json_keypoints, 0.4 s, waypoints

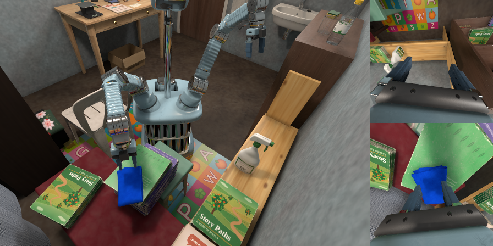R 661 -220 727, 18 2 -98, -10 100 1, 50. L 206 452 1010, 29 17 -94, -50 87 0, 94. Camera 1108 -85 1476, -66 14 -73, 13 99 7
{"right": {"points": [639.4, -223.1, 845.3, 664.1, -255.3, 727.0, 657.4, -185.2, 727.5]}, "left": {"points": [171.0, 431.3, 1123.3, 177.9, 501.2, 1010.5, 234.7, 402.4, 1010.4]}}

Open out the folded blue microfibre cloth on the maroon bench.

{"right": {"points": [643.9, -228.0, 841.1, 668.7, -260.8, 723.0, 662.3, -190.7, 723.1]}, "left": {"points": [171.1, 432.0, 1123.6, 178.0, 501.6, 1010.7, 234.4, 402.6, 1010.6]}}
